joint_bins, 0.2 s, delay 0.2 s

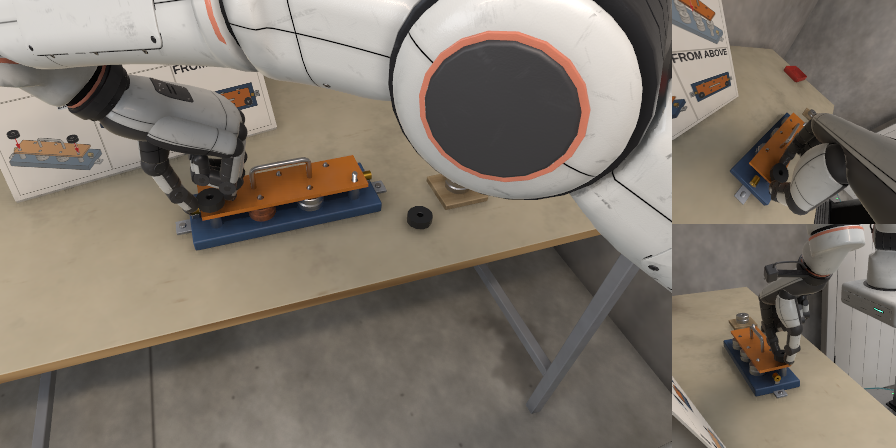R joints -41 55 50 -71 120 86, 641 341 75, 0 0 -100, 10 -100 0, 16, tips 22 40 176, 21 91 178, 9 64 89, -14 60 80, -31 59 72. Torso joints 465. Camera 139 359 507, 65 -25 -72, -36 -93 0

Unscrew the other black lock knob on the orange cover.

127 117 146 133 103 126 2 128 128 128 128 128 128 128 128 128 128 128 128 128 128 128 128
